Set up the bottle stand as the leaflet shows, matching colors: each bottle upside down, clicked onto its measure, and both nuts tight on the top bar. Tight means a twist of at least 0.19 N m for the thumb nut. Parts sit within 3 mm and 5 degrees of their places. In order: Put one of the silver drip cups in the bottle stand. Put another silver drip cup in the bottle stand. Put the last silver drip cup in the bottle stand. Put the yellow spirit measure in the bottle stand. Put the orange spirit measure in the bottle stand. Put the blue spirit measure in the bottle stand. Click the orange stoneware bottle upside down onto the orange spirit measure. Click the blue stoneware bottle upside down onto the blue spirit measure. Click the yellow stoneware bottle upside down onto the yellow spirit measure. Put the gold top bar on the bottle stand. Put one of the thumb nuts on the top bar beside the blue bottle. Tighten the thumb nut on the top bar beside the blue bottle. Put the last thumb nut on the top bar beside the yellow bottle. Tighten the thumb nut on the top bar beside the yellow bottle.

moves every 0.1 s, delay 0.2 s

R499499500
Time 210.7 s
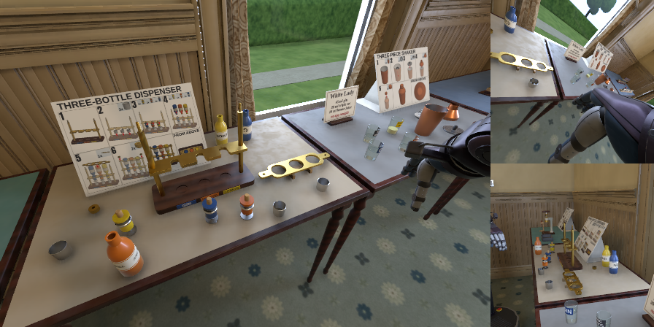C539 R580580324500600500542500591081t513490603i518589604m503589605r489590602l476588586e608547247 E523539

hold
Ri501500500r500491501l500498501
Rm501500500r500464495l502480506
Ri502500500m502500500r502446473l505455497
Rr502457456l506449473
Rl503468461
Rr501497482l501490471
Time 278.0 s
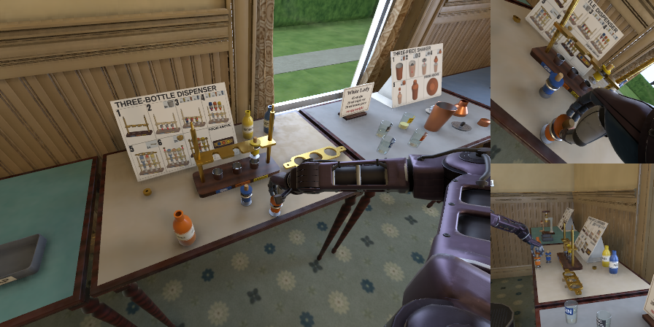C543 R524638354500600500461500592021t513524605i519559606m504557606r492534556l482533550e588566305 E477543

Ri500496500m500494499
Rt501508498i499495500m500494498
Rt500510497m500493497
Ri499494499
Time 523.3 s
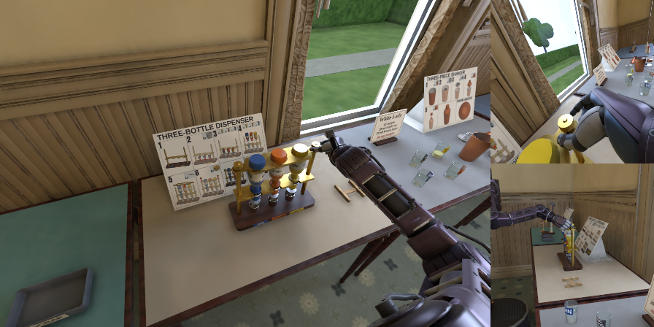C543 R557615387448558563579503562023t513515605i512564605m506537562r491534555l482532550e590601284 E477543

R500500502500483500500
R500499502500479500500
R499499502500479500500
R499499502500481500500
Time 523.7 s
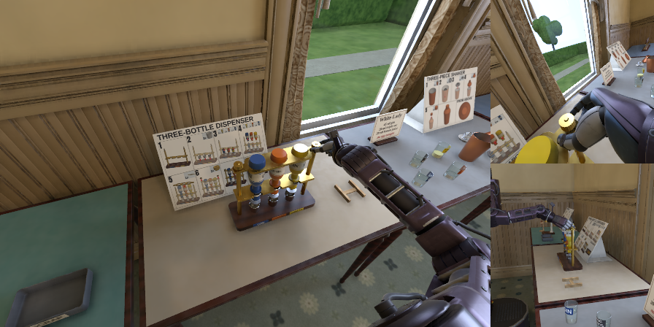C543 R557615387441558556570503571023t513515605i512564605m506537562r491534555l482533550e593596284 E477543

R500499502500483500500
R502498502500485500500
R502498503500486500500
R500498501501489500500
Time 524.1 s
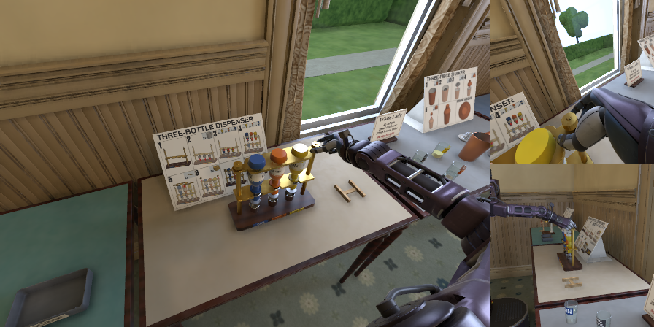C543 R556616388428558538548503587023t513515605i512564605m506537562r491534555l482533550e598581288 E477543

hold
hold
hold
hold
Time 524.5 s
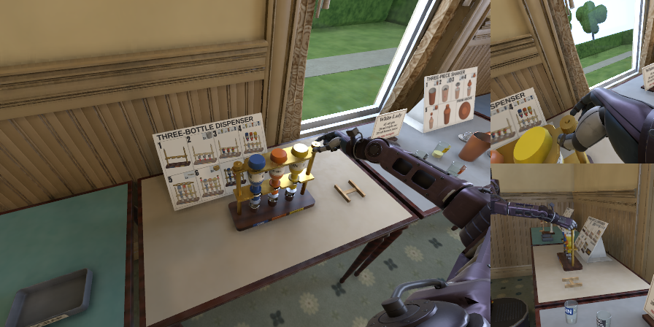C543 R557615388423557528535502594023t513515605i512564605m506537562r491534555l482533550e597580290 E477543

hold
R498500500
R497500500
hold
R498499499
hold
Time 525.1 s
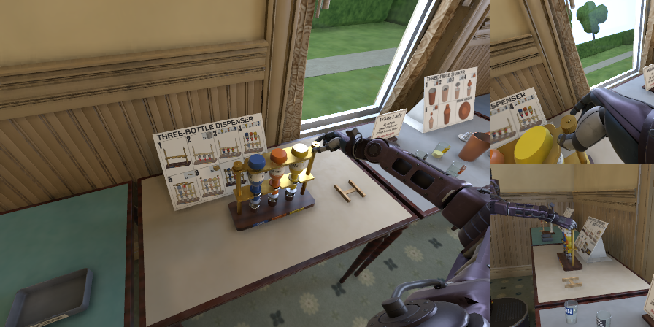C543 R557615389423557528535502594023t513515605i512564605m506537562r491534555l482533550e597581290 E477543

hold
Rt500505500i501496500
hold
Rt499505500i500496500
Rt500504500i500496500
Rt500504500
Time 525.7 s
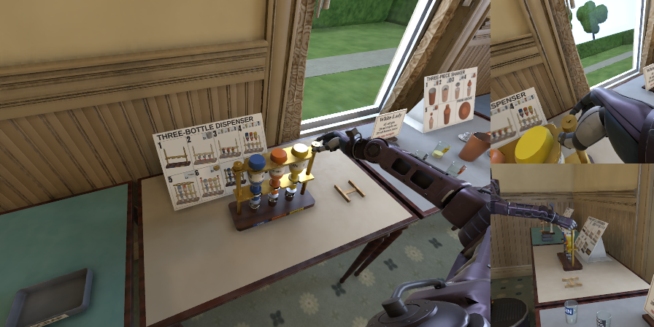C543 R557615389423557528535502594018t513518605i513561605m506537562r491534555l482533550e597581290 E477543

Rt500504500i500496500
Rt500500499i500501500
Rt501518494i502483495m500500499r500500499l500500499
Rt504533485i506468485m500500497r500500497l501500498
Rt506541477i508460476
Rm500500497l501500498
Rt506541476m500500497r500500498l501500498
